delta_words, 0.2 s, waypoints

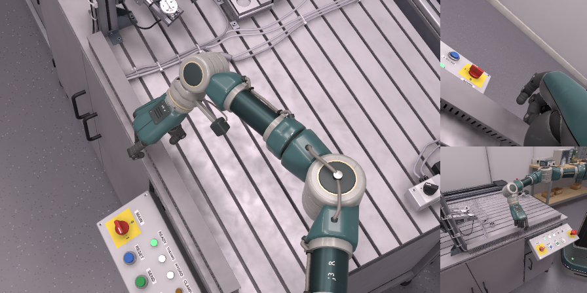R -44 1318 650, 0 100 0, -88 0 -47, 36, tips 15 12 112, 15 83 113, 6 44 74, -10 40 66, -22 40 59. Camera 1366, 6 89 45, 100 -6 0

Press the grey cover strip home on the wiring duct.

R right 3 up 20 near 2 open 18t500485513i500513512m500500500r500500499l500499501
